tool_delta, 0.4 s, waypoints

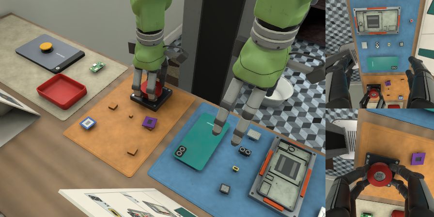R -26 466 502, 0 100 0, -33 0 -94, 39, tips 19 -28 146, 18 27 146, -18 28 146, -18 -28 146. L 158 353 327, 0 100 0, -60 0 -80, 126, tips 18 74 147, 18 -74 147, -18 -74 147, -18 74 147. Camera 497, 1 74 68, 100 -1 0

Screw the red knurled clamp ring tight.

R500500500500500520485t500510497i501486496m501485496r501516496 L500500500
